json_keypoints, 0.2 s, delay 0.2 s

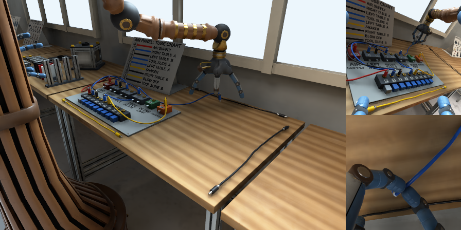R 703 -357 75, 0 0 -100, 83 56 0, 0, tips 0 -9 165, 121 0 174, 0 10 165, -121 0 175. L 123 297 244, 84 -55 1, -19 -26 95, 195, tips 0 110 179, 110 0 179, 0 -109 179, -109 0 179. Camera -220 -1006 505, 63 64 -44, 72 -70 0
{"right": {"points": [702.3, -357.7, 194.6, 694.3, -363.0, 74.6, 710.9, -351.8, 74.6], "thumb": [0.0, -9.2, 164.5], "index": [120.7, 0.1, 174.3], "middle": [-0.1, 10.2, 164.5], "ring": [-121.2, 0.0, 174.6]}, "left": {"points": [22.9, 362.4, 242.4, 103.1, 268.5, 346.1, 143.6, 325.2, 142.2], "thumb": [0.0, 109.8, 178.6], "index": [110.1, 0.0, 178.6], "middle": [0.0, -109.4, 179.4], "ring": [-109.3, 0.0, 179.3]}}

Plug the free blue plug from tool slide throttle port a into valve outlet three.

{"right": {"points": [702.3, -357.6, 194.6, 694.3, -362.9, 74.5, 710.8, -351.7, 74.6], "thumb": [0.0, -3.3, 160.2], "index": [121.5, 0.1, 174.3], "middle": [-0.1, 2.2, 159.2], "ring": [-120.8, 0.0, 174.8]}, "left": {"points": [23.0, 362.5, 242.3, 103.1, 268.6, 346.1, 143.7, 325.1, 142.2], "thumb": [0.0, 110.3, 178.7], "index": [110.2, 0.0, 178.5], "middle": [0.0, -109.8, 179.2], "ring": [-109.9, 0.0, 179.5]}}
